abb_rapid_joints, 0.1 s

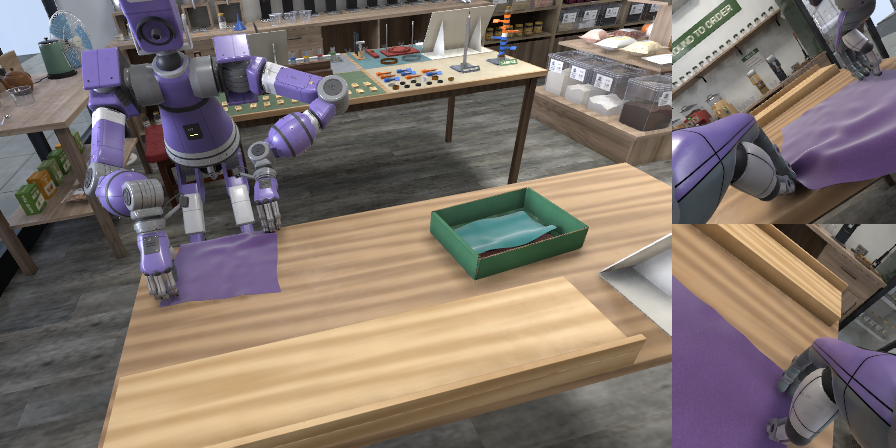R joints 81 8 -41 71 19 -81 35, 653 -45 17, -9 0 -100, 100 1 -9, 34, tips 15 22 124, 21 70 125, 4 72 125, -12 73 121. L joints 98 64 -107 130 -10 -65 101, 493 193 20, 41 -2 -91, -91 3 -41, 0, tips 14 -41 125, 20 -50 125, 4 -47 126, -13 -47 122. Torso joints 378. Base. Camera 1449 221 658, -81 14 -57, 22 97 -7
T_ROB_R: MoveAbsJ [80.9,7.9,-41.4,70.7,18.8,-80.6,35.3], vmax, fine, tool0;
T_ROB_R: g_MoveTo 34.1;
T_ROB_R: Set_thumb [15.0,21.5,124.1];
T_ROB_R: Set_index [20.9,69.8,125.0];
T_ROB_R: Set_middle [3.9,71.6,124.8];
T_ROB_R: Set_ring [-12.5,72.8,121.4];
T_ROB_L: MoveAbsJ [98.2,64.0,-107.5,130.0,-10.0,-64.9,101.0], vmax, fine, tool0;
T_ROB_L: g_MoveTo 0.0;
T_ROB_L: Set_thumb [13.6,-40.5,124.9];
T_ROB_L: Set_index [20.5,-49.5,125.3];
T_ROB_L: Set_middle [3.8,-47.2,125.5];
T_ROB_L: Set_ring [-12.7,-47.2,121.8];
Set_torso [378.4];
Set_base [0.0,0.0,0.0];

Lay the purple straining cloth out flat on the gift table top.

T_ROB_R: MoveAbsJ [82.6,6.4,-41.3,65.8,18.8,-78.3,34.2], vmax, fine, tool0;
T_ROB_R: g_MoveTo 35.7;
T_ROB_R: Set_thumb [14.9,21.7,124.1];
T_ROB_R: Set_index [21.1,72.8,125.6];
T_ROB_R: Set_middle [3.9,72.9,124.5];
T_ROB_R: Set_ring [-12.5,72.7,121.4];
T_ROB_L: MoveAbsJ [98.2,64.0,-107.5,130.0,-10.0,-64.8,100.9], vmax, fine, tool0;
T_ROB_L: Set_thumb [16.9,-60.5,117.1];
T_ROB_L: Set_index [19.3,-37.1,120.3];
T_ROB_L: Set_middle [4.5,-41.7,122.6];
Set_base [-0.1,-0.1,0.0];
